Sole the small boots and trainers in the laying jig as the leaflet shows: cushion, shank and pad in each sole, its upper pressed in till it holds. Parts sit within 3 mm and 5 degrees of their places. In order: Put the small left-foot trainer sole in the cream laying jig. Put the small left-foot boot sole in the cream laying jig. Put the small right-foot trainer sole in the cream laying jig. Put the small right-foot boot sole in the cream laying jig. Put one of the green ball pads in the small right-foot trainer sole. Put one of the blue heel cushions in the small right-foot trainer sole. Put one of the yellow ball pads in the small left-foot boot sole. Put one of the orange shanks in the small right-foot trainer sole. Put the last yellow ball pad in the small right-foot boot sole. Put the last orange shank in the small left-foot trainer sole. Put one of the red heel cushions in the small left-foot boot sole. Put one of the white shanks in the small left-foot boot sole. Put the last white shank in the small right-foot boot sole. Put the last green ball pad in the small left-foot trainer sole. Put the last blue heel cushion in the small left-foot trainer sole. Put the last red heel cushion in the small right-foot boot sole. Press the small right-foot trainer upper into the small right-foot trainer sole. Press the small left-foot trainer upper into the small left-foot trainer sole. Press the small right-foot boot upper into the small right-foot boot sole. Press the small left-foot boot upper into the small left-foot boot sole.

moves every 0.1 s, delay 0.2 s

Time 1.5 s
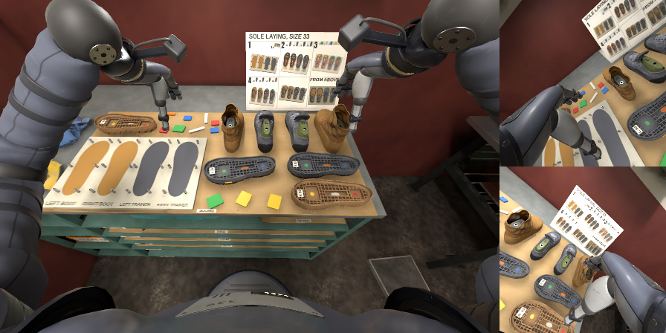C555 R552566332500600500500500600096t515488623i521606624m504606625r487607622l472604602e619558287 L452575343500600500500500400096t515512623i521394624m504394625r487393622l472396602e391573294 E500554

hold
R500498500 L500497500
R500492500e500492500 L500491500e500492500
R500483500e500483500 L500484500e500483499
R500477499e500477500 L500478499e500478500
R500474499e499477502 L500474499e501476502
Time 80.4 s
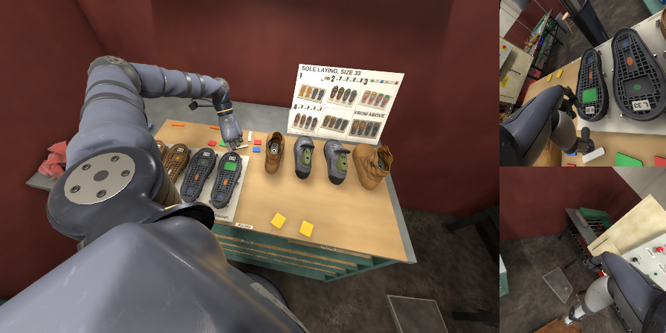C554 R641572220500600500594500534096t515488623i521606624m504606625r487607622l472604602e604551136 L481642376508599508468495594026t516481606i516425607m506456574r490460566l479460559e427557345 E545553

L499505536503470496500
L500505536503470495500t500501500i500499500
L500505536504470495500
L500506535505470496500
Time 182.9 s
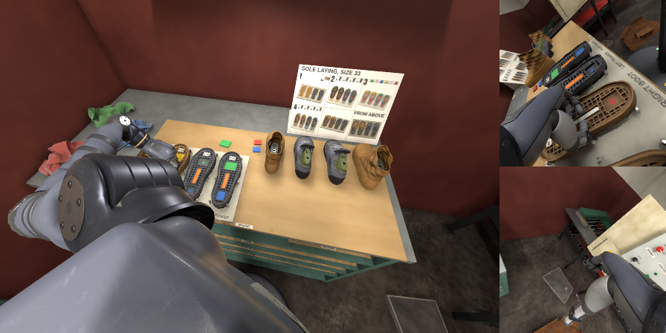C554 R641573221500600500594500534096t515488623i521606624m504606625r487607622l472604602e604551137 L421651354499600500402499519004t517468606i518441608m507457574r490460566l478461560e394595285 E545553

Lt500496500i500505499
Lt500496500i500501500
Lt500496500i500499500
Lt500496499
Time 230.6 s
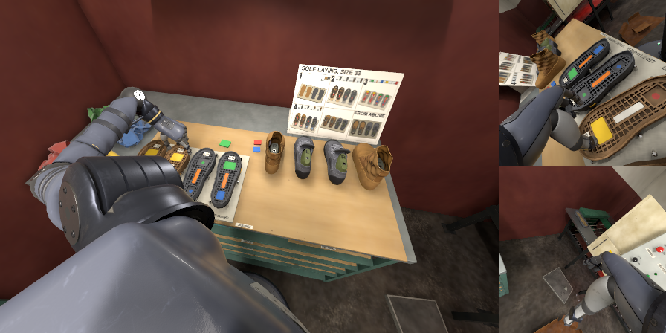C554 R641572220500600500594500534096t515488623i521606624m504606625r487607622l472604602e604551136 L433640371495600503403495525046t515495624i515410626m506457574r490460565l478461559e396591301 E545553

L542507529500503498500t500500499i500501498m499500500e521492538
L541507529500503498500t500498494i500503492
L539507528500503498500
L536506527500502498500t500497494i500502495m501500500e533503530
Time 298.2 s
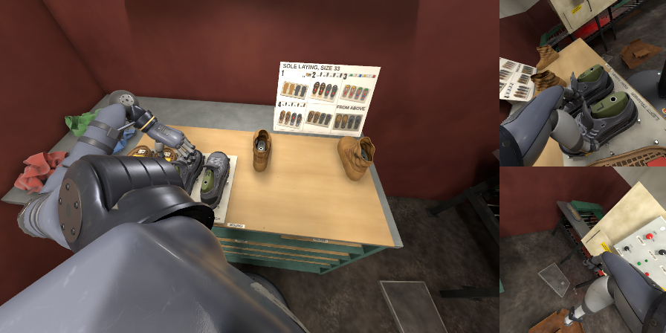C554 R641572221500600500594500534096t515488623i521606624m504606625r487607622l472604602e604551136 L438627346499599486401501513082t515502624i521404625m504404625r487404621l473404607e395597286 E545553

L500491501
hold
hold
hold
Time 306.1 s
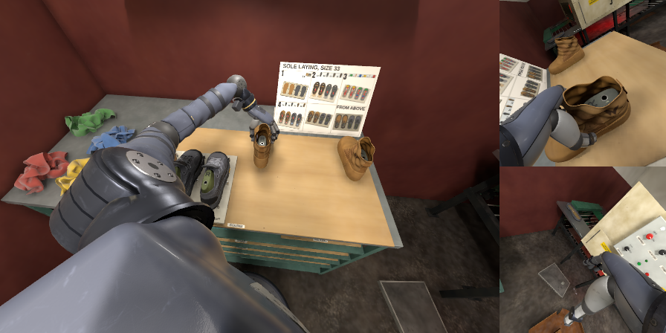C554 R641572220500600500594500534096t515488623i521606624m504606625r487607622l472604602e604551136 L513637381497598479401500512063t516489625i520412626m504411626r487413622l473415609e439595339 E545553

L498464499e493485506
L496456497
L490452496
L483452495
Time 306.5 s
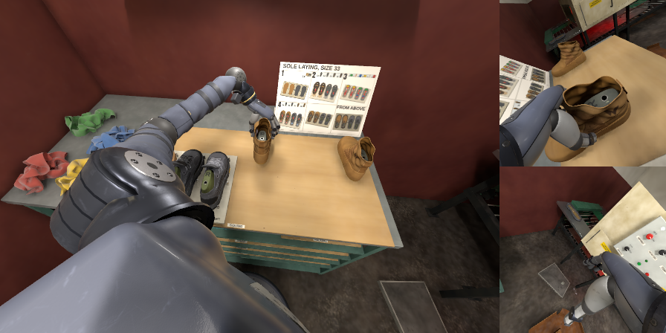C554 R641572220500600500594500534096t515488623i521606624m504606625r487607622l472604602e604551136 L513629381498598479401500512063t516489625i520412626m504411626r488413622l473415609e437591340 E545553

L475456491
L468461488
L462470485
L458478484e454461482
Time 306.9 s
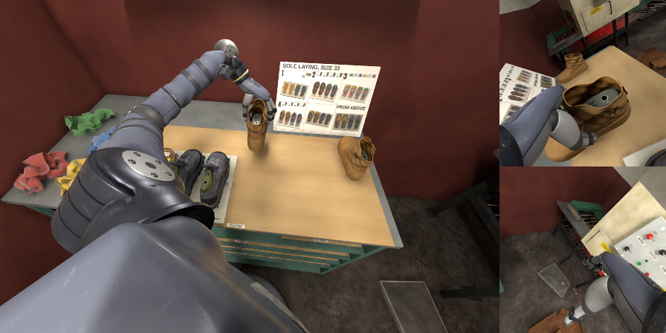C554 R641572220500600500594500534096t515488623i521606624m504606625r487607622l472604602e604551136 L504606378498598479401500512063t516489625i520412626m504411626r488413622l473415609e426580340 E545553

L463486486500501500500e461462482
L472492489e477485485
L477496491e488510487
L476496492e492523486
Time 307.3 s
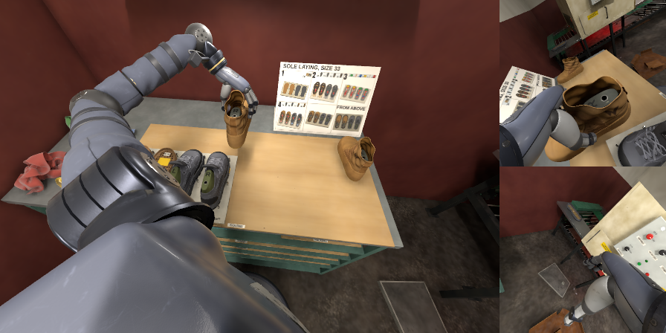C554 R641572221500600500594500534096t515488623i521606624m504606625r487607622l472604602e605551136 L489599373498598480401500513063t516489625i520412626m504411626r488413622l473415609e412568335 E545553

L466496489500501500500e493531482
L455497485e492534477
L449499482t499466493i500518499e487525473
L449500482499501501500e482511472
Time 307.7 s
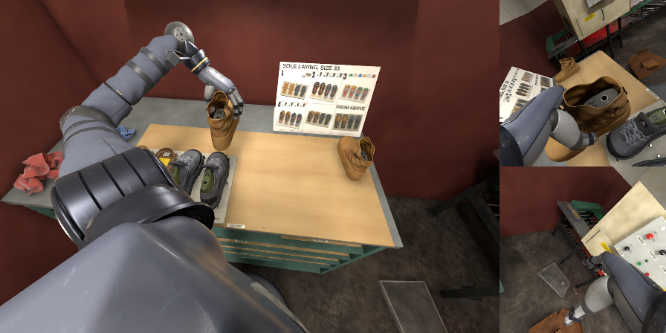C554 R641572220500600500594500534096t515488623i521606624m504606625r487607622l472604602e604551136 L477597368498598480401501514063t516489625i520412626m504411626r488413622l473415609e407577327 E545553

L450500483e479501471
L452500483e479496471
L452500483500501501500e479493470
L451500483e482494471
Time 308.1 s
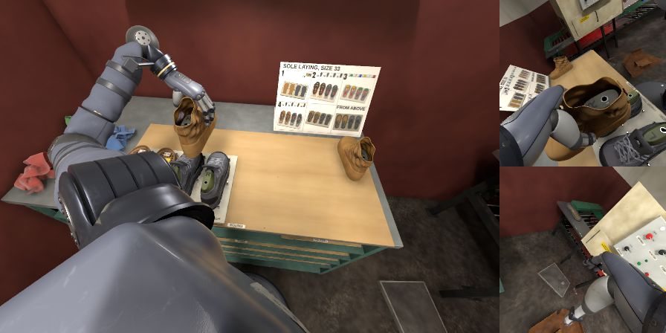C554 R641572220500600500594500534096t515488623i521606624m504606625r487607622l472604602e605551136 L455597361498598480401501514062t514489625i521412626m504411626r488413622l473415609e401584315 E545553

L450502482t502466492e486498472
L450505481499501501500e487497471
L453513482e488496471
L457522485e490496472
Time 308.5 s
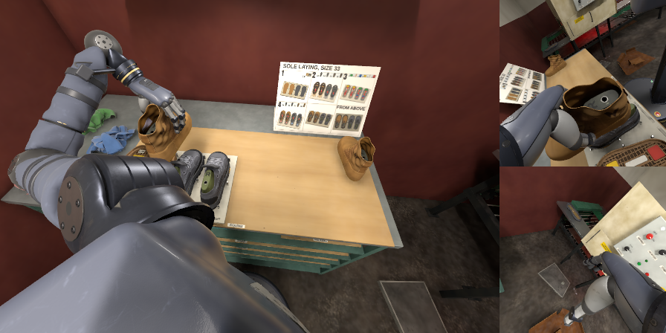C554 R641572220500600500594500534096t515488623i521606624m504606625r487607622l472604602e605551136 L431598353497598481401500516062t514489625i521412626m504411626r488413622l473415609e391582298 E545553

L464533489e495503477
L473541493500501500500e499507483
L484544496e501509488
L493543498
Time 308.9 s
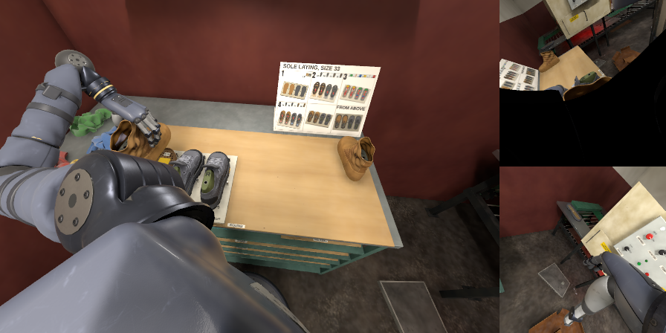C554 R641572221500600500594500534096t515488623i521606624m504606625r487607622l472604602e605551136 L415608347497598480401500516062t514489625i521412626m504411626r488413622l473415609e389582290 E545553

L498533499
L500521499
L500510499
L500502498t503466493r500505499
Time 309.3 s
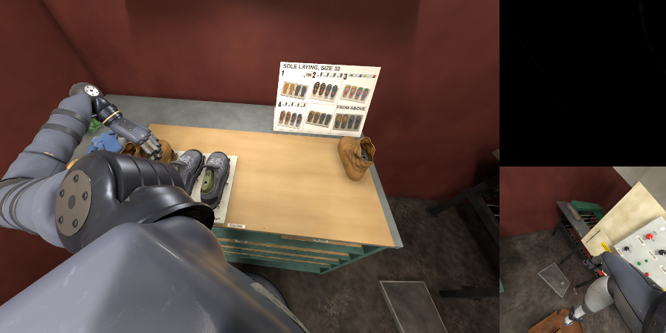C554 R641572220500600500594500534096t515488623i521606624m504606625r487607622l472604602e604551136 L410628346497598480401500517062t514489624i521412626m504411626r488413622l473415609e390587286 E545553

hold
hold
Lr500506500
hold
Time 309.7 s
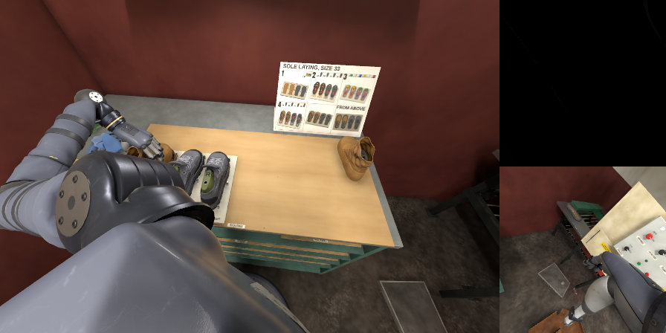C554 R641572220500600500594500534096t515488623i521606624m504606625r487607622l472604602e604551136 L410630346497598480401500517062t515489625i521412626m504411626r488414621l473415609e390587286 E545553

hold
L501497500
hold
hold
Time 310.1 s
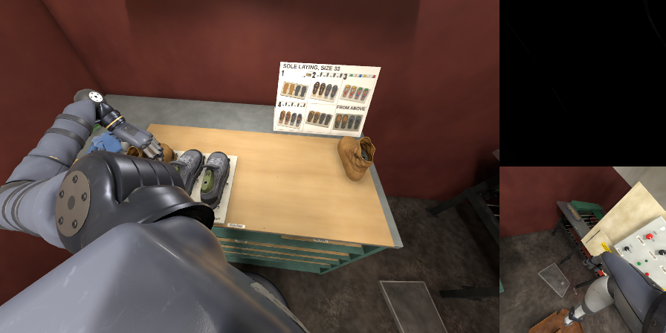C554 R641572220500600500594500534096t515488623i521606624m504606625r487607622l472604602e604551136 L410630346497598480401500517062t516489625i521412626m504411626r488415621l473415609e390587286 E545553

hold
Le497494499
Le493484499
Le491477499
Le492476500
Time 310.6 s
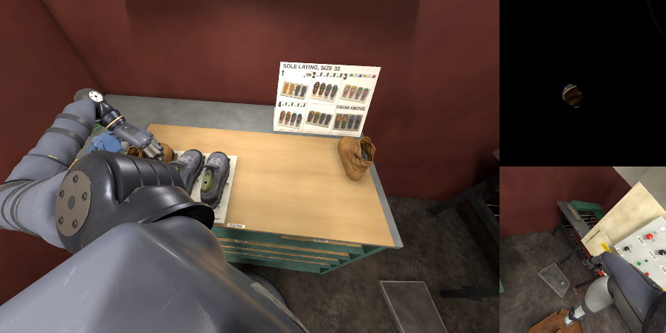C554 R641572220500600500594500534096t515488623i521606624m504606625r487607622l472604602e605551136 L410629346497598480401500517062t516489625i521412626m504412626r488415621l473415609e388583286 E545553

Le494480500
hold
hold
hold
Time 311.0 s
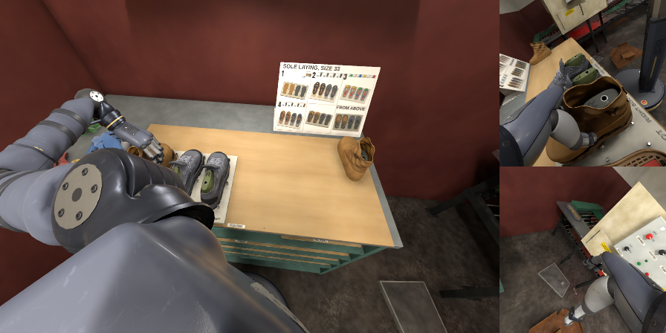C554 R641572220500600500594500534096t515488623i521606624m504606625r487607622l472604602e604551136 L410630346496598480401500517062t516489625i521412626m504412626r488415621l473415609e386577286 E545553

L501502499500501501500
L502505499500502502500
L502506499t500466493e502508500
L501506499e503511499
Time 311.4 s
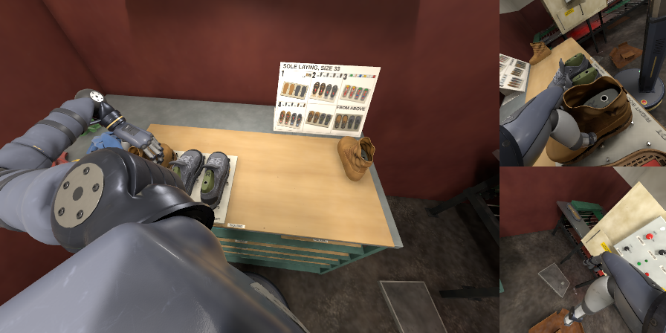C554 R641572220500600500594500534096t515488623i521606624m504606625r487607622l472604602e604551136 L410631346495598480402499518062t516489625i521412626m504412626r488415621l473415609e386576286 E545553

L501506499e504512499
L500505499e504511499
L500506499e503509499
L500506500e503508500
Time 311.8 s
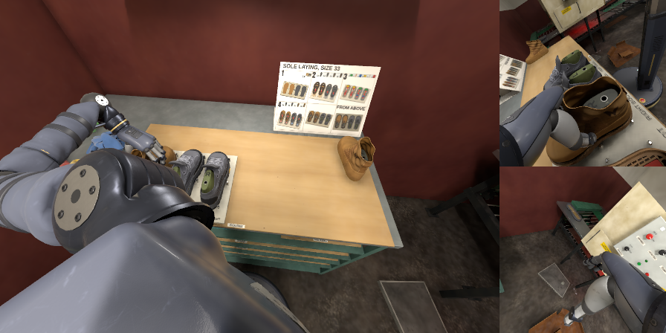C554 R641572220500600500594500534096t515488623i521606624m504606625r487607622l472604602e604551136 L411633346494598480402498519062t515489625i520413626m504412626r488415621l473415609e387580286 E545553

L500506500
hold
Lt501464492i500516499
hold
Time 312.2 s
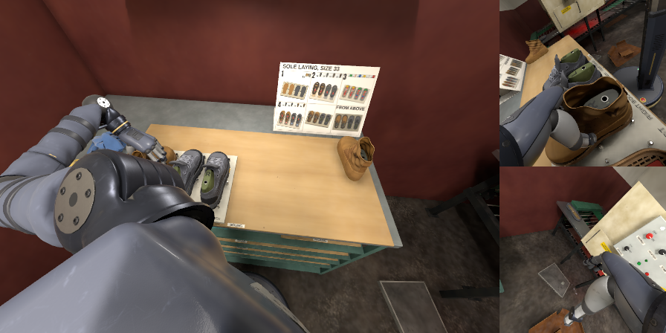C554 R641572221500600500594500534096t515488623i521606624m504606625r487607622l472604602e604551137 L411635347495598481402498519062t515490625i521413626m504412625r488415621l473415609e388583287 E545553

hold
L499501499
L499496500
L500492500
L500488499
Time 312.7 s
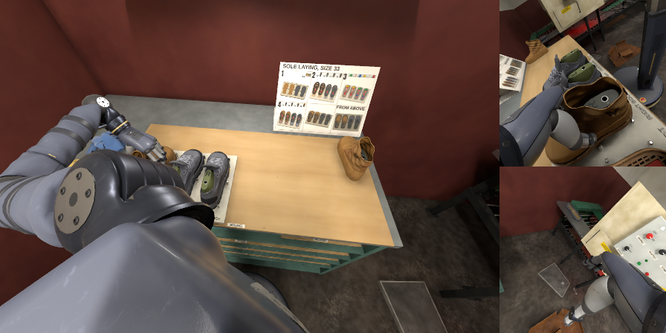C554 R641572220500600500594500534096t515488623i521606624m504606625r487607622l472604602e604551136 L411634346494598480402498519062t515489625i521413626m504412625r488415621l473415609e388583286 E545553

L500490498
hold
hold
hold
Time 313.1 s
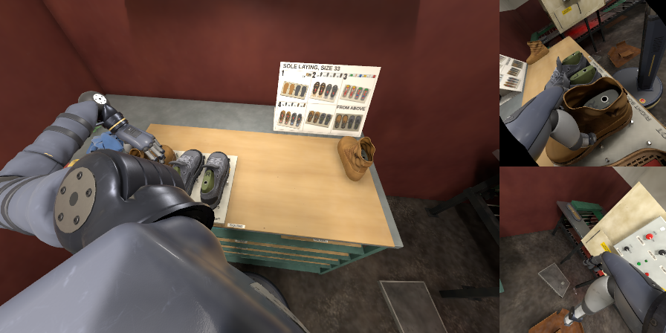C554 R641572220500600500594500534096t515488623i521606624m504606625r487607622l472604602e605551136 L411632346495598480402498519062t515489625i521413626m504412625r488415621l473415609e388583286 E545553

L500497500
L500496500500500501500
hold
L501497499
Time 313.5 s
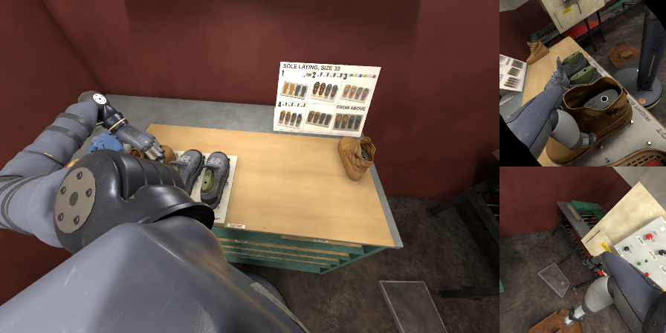C554 R641572220500600500594500534096t515488623i521606624m504606625r487607622l472604602e605551136 L411632345495598480402498519062t515489625i521413626m504412625r488415621l473415609e388583286 E545553

hold
hold
L500501501501498501500
L501503502502497501500
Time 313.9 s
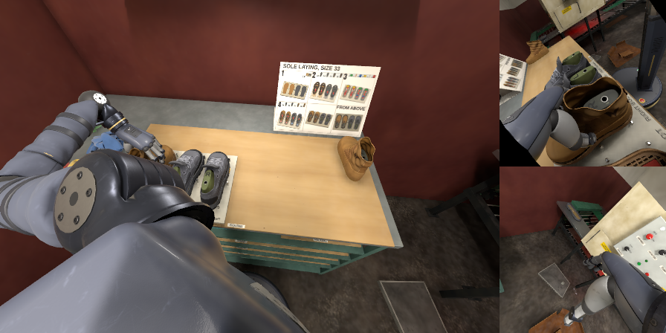C554 R641572220500600500594500534096t515488623i521606624m504606625r487607622l472604602e604551136 L411631346494598480402498519062t515489625i521413626m504412625r488415621l473415609e388582286 E545553

L501505502502498501500
L500507501501499500500t501473496i500513500m500510499r500504500
L500504500t500491500i500504500m500503500r500501500
Lt500501500i500499500m500499500r500499500l500499500
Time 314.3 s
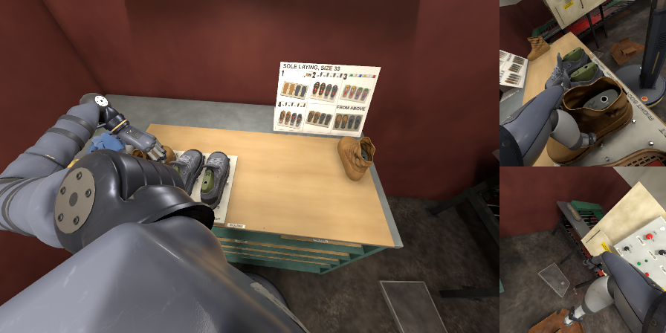C554 R641572220500600500594500534096t515488623i521606624m504606625r487607622l472604602e604551136 L411634347494598482401496516062t515489625i521413626m504412625r488415621l473415609e388583285 E545553

Lt500501500i500498500m500498500r500498500l500497500
Lt500502500i500496500m500496500r500496500l500496500
Lt500503500i500495500m500495500r500495500l501498500
Lt500510499i500494500m500495500r500494500l500494498
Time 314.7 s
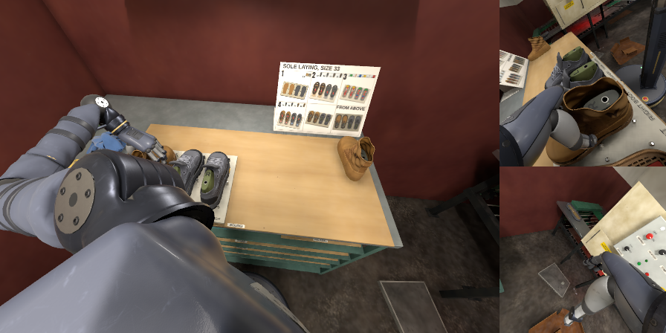C554 R641572221500600500594500534096t515488623i521606624m504606625r487607622l472604602e604551136 L411634347494598482401497515067t515493625i521411626m504410625r488414621l473413609e388584285 E545553

Lt500507500i500497500m500499500r500496500
L500499500t500503500i500501500m500502500l499496499
L501493501t500499500i500503500
L501485503t500498500
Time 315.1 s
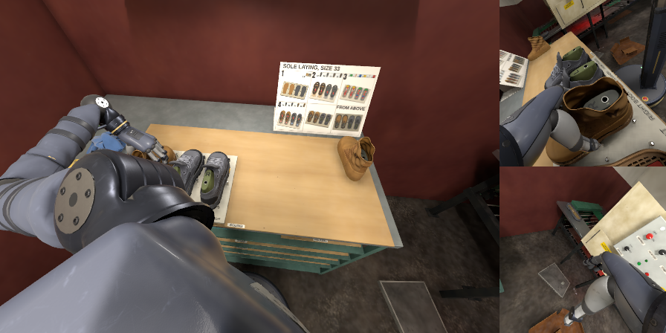C554 R641572220500600500594500534096t515488623i521606624m504606625r487607622l472604602e604551136 L411634347494598482401497515080t515501624i521406626m504406626r488408621l473406607e388584285 E545553

L501476505
L502469506
L502466506
L502468506e498489508
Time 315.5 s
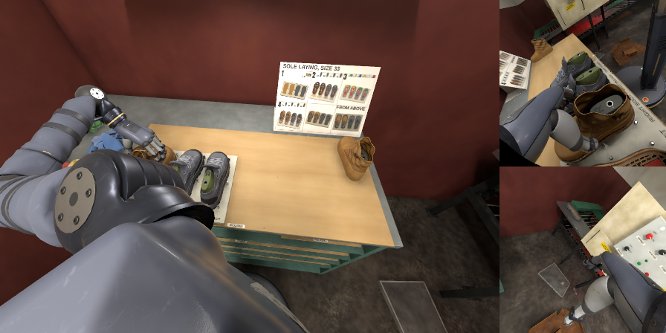C554 R641572220500600500594500534096t515488623i521606624m504606625r487607622l472604602e604551136 L411626348494598482401497515076t515499624i521408626m504408626r488407621l472406607e388582286 E545553

L501475504e498489507
L501483502
L501491501
hold
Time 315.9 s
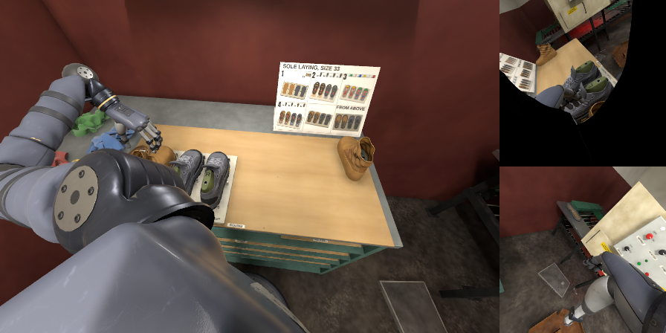C554 R641572221500600500594500534096t515488623i521606624m504606625r487607622l472604602e604551136 L412613350494598482401497515076t515499624i521408626m504408626r488407621l472406607e387578290 E545553

hold
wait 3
L499501501
hold
L500500500
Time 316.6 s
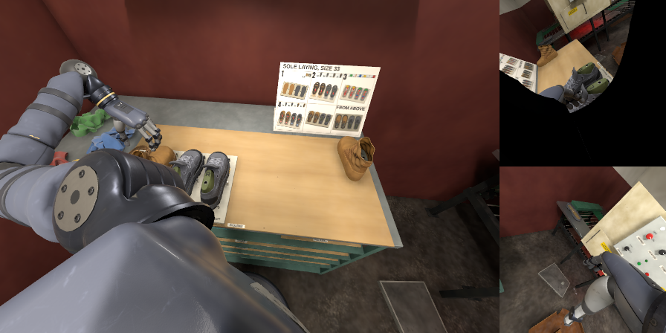C554 R641572220500600500594500534096t515488623i521606624m504606625r487607622l472604602e604551136 L412612351494598482401497515076t515499624i521408626m504408626r488407621l472406607e387578290 E545553

hold
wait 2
Le497492499
Le495485498
hold
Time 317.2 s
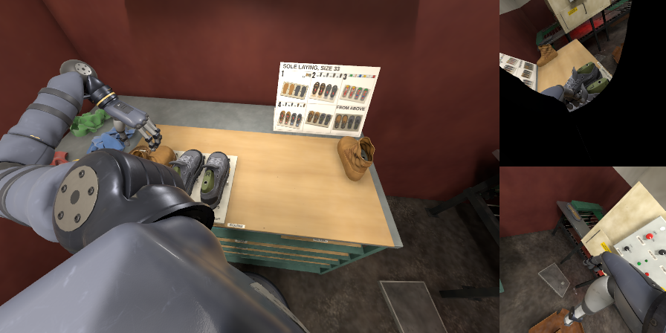C554 R641572220500600500594500534096t515488623i521606624m504606625r487607622l472604602e604551136 L412613351494598482401497515076t515499624i521408626m504408626r488407621l472406607e387578291 E545553

hold
hold
L500496500
L501491500
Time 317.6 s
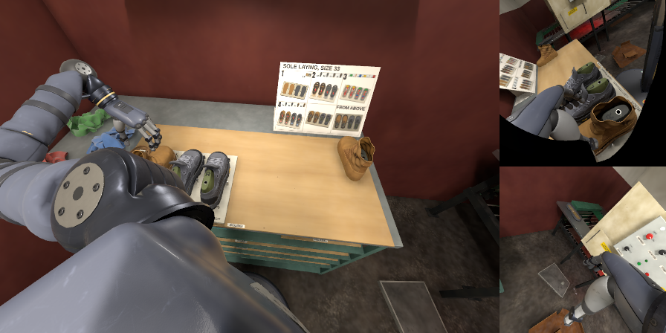C554 R641572221500600500594500534096t515488623i521606624m504606625r487607622l472604602e604551136 L412612351494598482401497515076t515499624i521408626m504408626r488407621l472406607e386574290 E545553

L501490500e502505502
L500491500e503508503
L500495500
L500498500
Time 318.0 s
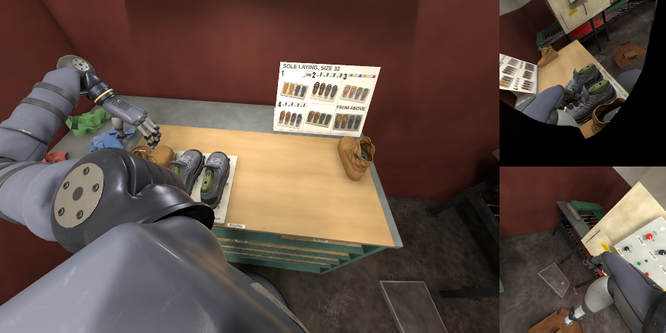C554 R641572221500600500594500534096t515488623i521606624m504606625r487607622l472604602e604551136 L412610351494598482401497515076t515499624i521408626m504408626r488407621l472406607e386574291 E545553

hold
hold
B500500499
B500500490
B500500474
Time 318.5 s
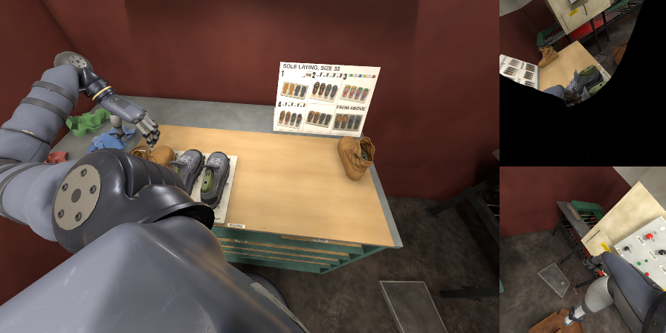C554 R641572220500600500594500534096t515488623i521606624m504606625r487607622l472604602e604551136 L412608351494598482401497515076t515499624i521408626m504408626r488407621l472406607e387576291 E545553

R500500499 L501500500 B500500457
R501500498 L502500500 B500500445
B500500438
L501499500 B500500437
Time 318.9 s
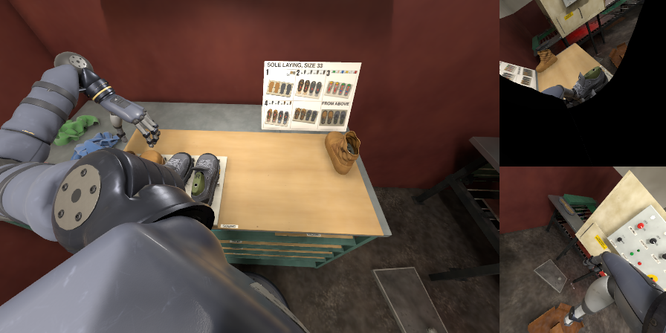C554 R641572220500600500594500534096t515488623i521606624m504606625r487607622l472604602e604551136 L412608351494598482401497515076t515499624i521408626m504408626r488407621l472406607e387576291 E545553

B500500442
R499500500 B500500453
B500500469
L499501499 B500500487
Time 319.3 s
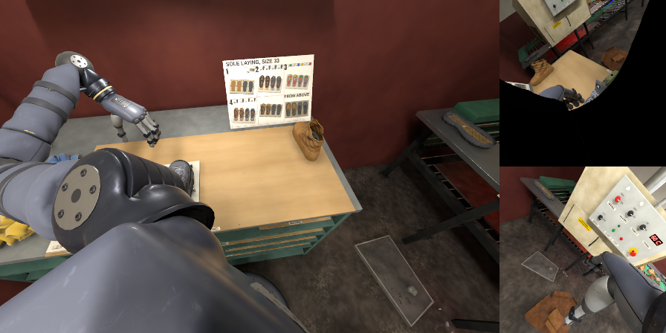C554 R641572220500600500594500534096t515488623i521606624m504606625r487607622l472604602e605551138 L413608351494598482401497515076t515499624i521408626m504408626r488407621l472406607e385575289 E545553

R500500502 L498501499
hold
hold
hold
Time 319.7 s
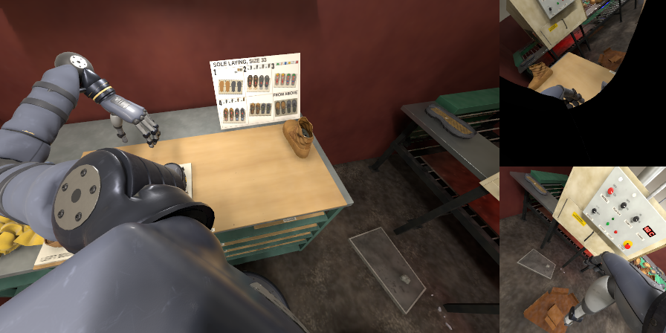C554 R641572221500600500594500534096t515488623i521606624m504606625r487607622l472604602e604551136 L412608351494598482401497515076t515499624i521408626m504408626r488407621l472406607e387576291 E545553

hold
L508501502500498500500i500499500m500499500e503507503
L516502506500496500500t500502500i500498500m500498500r500498500l500498499e506514506
L526503511500494500500
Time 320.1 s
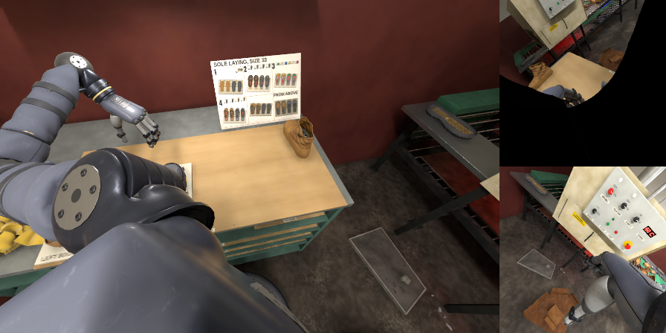C554 R641572221500600500594500534096t515488623i521606624m504606625r487607622l472604602e604551136 L413608351494598482401497515076t515499624i521408626m504408626r488407621l472406607e387576291 E545553

L534503513500492500500t500504500i500496500m500496500r500496500l500497499
L539503514500491499500m500497500
L541503514500490499500t500503500i500496500m500496500r500496500l499496498
L541504514500490500500t500502500e509511514
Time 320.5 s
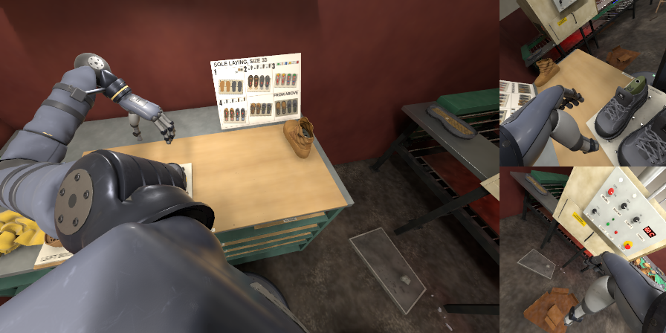C554 R641572220500600500594500534096t515488623i521606624m504606625r487607622l472604602e604551136 L425610355496598481400497504082t515502624i521404626m504405626r487404622l473404607e389580294 E545553

L541504515500490499500t500503500i500498500m500497500r500497500l500497499e509510515
L540503515500490499500e506502514
L535503513500491499500t500502500i500498500m500498500r500498500l500498499e505497513
L527501510501493499500
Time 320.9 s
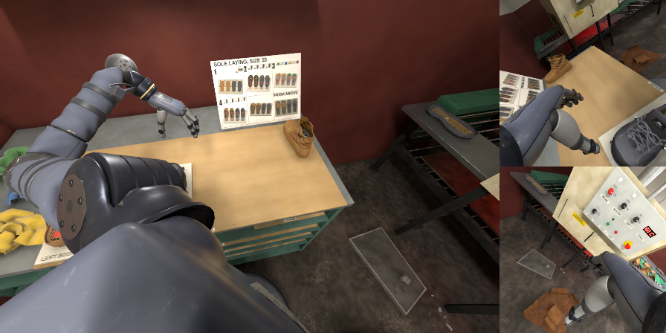C554 R641572220500600500594500534096t515488623i521606624m504606625r487607622l472604602e604551136 L446611363500598480401497487090t515506624i521401626m504401626r487400622l472400605e393582302 E545553

L518500507501495500500
L509500503
hold
hold
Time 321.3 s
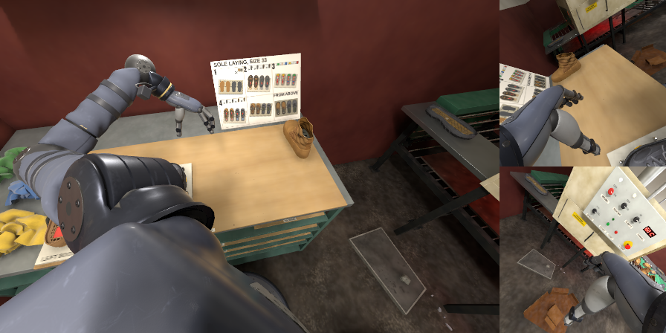C554 R641573221500600500594500534096t515488623i521606624m504606625r487607622l472604602e604551136 L455612366501598480402497480093t515507624i521399626m504400626r487399622l472400605e394581306 E545553

hold
L500500500e502505500
Le506513501
Le509519501
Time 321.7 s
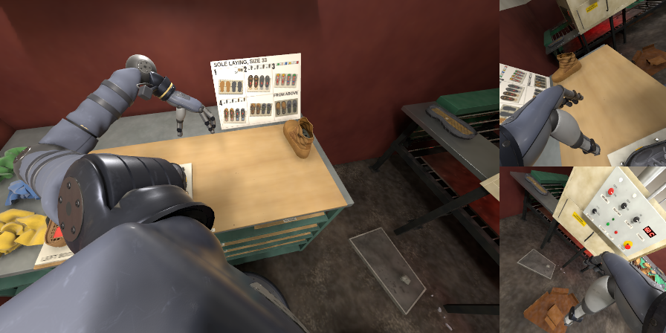C554 R641573220500600500594500534096t515488623i521606624m504606625r487607622l472604602e604551136 L455612366501598480402497480093t515507624i521399626m504400626r487399622l472400605e394582306 E545553

Le511521502
Le512521502
Le513520503
Le511516502
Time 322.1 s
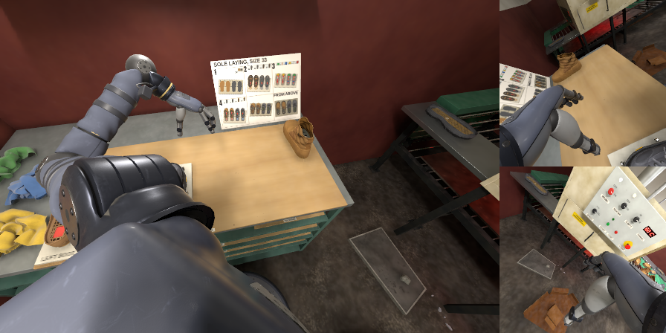C554 R641572220500600500594500534096t515488623i521606624m504606625r487607622l472604602e604551136 L455612366501598481402497480093t515507624i521399626m504400626r487399622l472400605e398589306 E545553

hold
hold
L509501504
L521501508
